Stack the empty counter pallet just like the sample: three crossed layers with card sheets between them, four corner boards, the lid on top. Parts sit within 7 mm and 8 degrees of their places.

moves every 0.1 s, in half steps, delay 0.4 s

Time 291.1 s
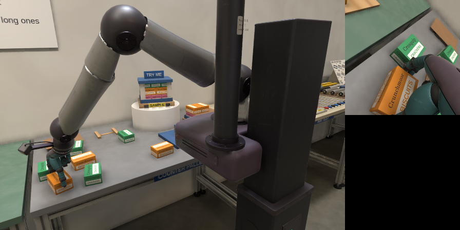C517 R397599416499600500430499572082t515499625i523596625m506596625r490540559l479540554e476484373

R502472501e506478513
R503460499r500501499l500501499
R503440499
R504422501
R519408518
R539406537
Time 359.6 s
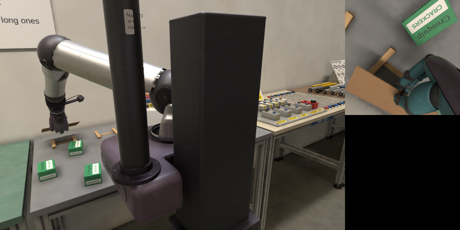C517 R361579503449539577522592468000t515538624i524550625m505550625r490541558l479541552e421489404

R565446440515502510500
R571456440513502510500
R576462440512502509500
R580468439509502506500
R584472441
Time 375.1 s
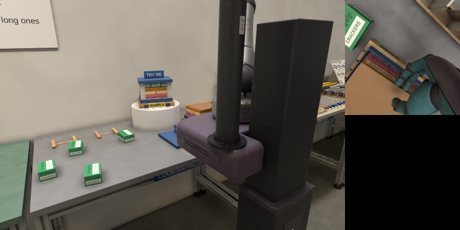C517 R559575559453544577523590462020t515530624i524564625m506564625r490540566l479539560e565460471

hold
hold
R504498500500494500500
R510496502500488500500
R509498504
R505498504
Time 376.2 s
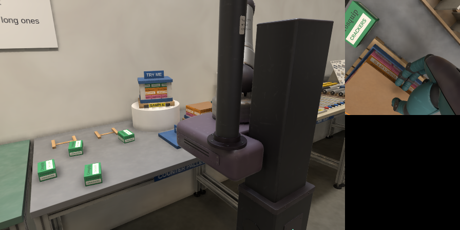C517 R559574560449544574525590464020t515530624i524564625m506564625r490540566l479539560e565461472

hold
hold
R499498497
hold
Ri499499500
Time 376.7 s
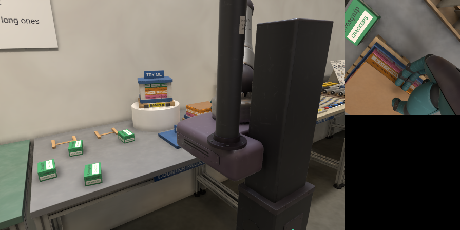C517 R558574562449544574525590463020t515530624i524565625m506564625r490540566l479539560e564461473

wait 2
R500478494t500487500i500513500m500513500
R501458487t500475500i500528499m500521500
R500444478t500466500i500536499m500534500
R495440470500502500500t500470498i500525499m500529500
R489446463498512506500t500482498i500511500m500520499
R480450458496524511500i500503500
R475458456492534516500i500503500
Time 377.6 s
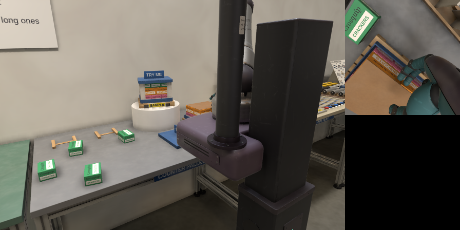C517 R558570560449544574525590464068t515506625i523591625m507586626r490540566l479539560e563458470

R467462453491540518500
R462466450490542520500
R456470448490542520500
R450474446490542520500
R444476446490540520500
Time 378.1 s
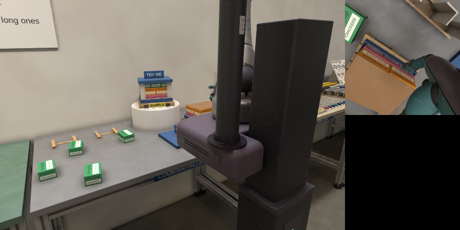C517 R555560553459543580512590457096t515488623i523605625m507606625r490540566l479539560e558449461

R440480444490540520500
R434484444490540520500
R430486442490540520500
R426488443489540522500e469480453
R421490443487540521500
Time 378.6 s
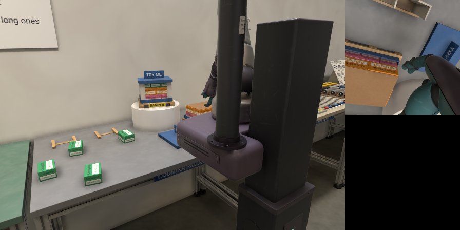C517 R545555543477545587486587452096t515488623i524606624m507606625r490540566l479539560e549443452

R417492443487540521500
R415494443488540519500
R415498443490540520500
R413500444489540522500
R410500449489542522500
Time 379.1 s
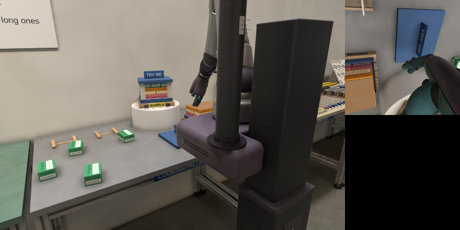C517 R531553532495549587461579453096t515488623i524606624m507606625r490540566l479539560e542439442

R407500452489540522500
R404500453489540522500
R404502455489540522500
R403504457487540523500
R404506460487540523500
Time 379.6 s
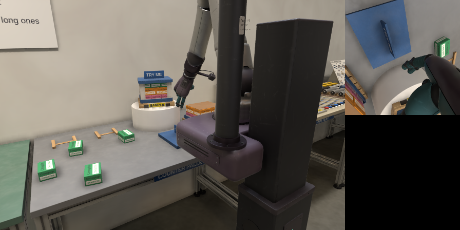C517 R511553521513557581436567463096t515488623i524606624m507606625r490540566l479539560e534437435

R407506463487540523500
R408506466489540522500e438514473
R409506468489540522500
R410508471489540522500
R412510474489540523500
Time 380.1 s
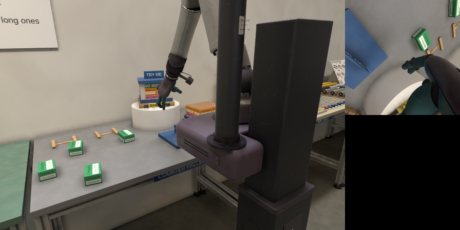C517 R494555513524565572420555477096t515488623i524606624m507606625r490540566l479539560e522439430

R414510479489538523500
R419510483489538523500
R423510489487538523500
R424512491487538523500
R425514494487538523500
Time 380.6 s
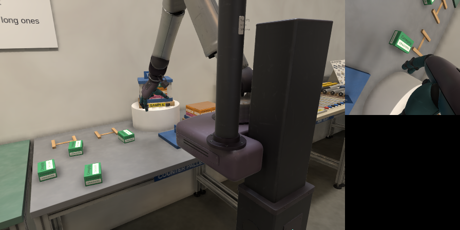C517 R475557508532575558409541497096t515488623i524606624m507606625r490540566l479539560e508443424

R428516497489538523500
R434518499489538523500e448540490
R436518503489540523500
R442520505489538523500
R447522509486538525500
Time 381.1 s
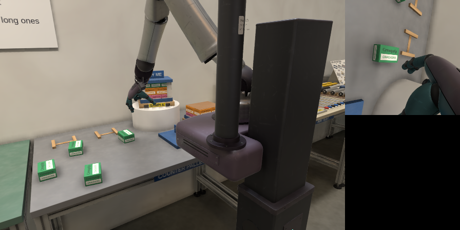C517 R458561506533585541406526522096t515488623i524606624m507606625r490540566l479539560e495451420

R452524513486538525500
R457526515486538525500
R461528517489538523500
R467530517489538523500
R470530521488538525500e476534523
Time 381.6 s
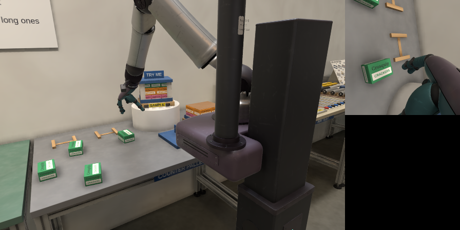C517 R447565507528593526411515543096t515488623i524606624m507606625r490540566l479539560e485459419

R476532523488538525500
R482532525486538525500
R484534524486538525500
R489538523486536525500
R490540524489534523500
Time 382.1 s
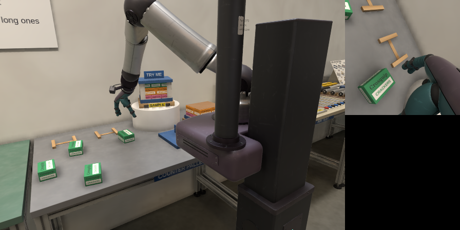C517 R439572510517598512424506565096t515488623i524606624m507606625r490540566l479539560e479467422

R495542524491526518500
R494544519
R496546516e493526538
R499544513
R501532509
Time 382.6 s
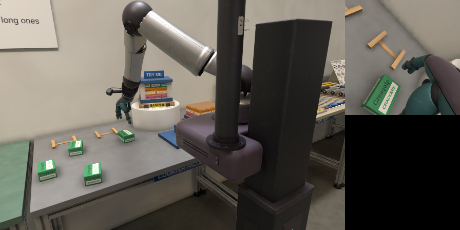C517 R436580515502600500441501581096t515488623i524606624m507606625r490540566l479539560e476473429

hold
R502506501
hold
hold
hold
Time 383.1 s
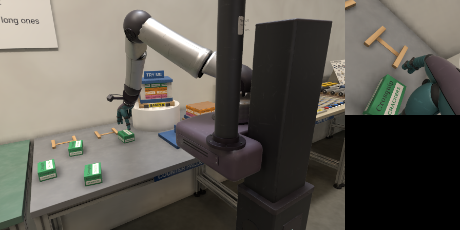C517 R435588517501600499443501582096t515488623i524606624m507606625r490540566l479539560e475477435

hold
R504498500
R506498500
hold
hold
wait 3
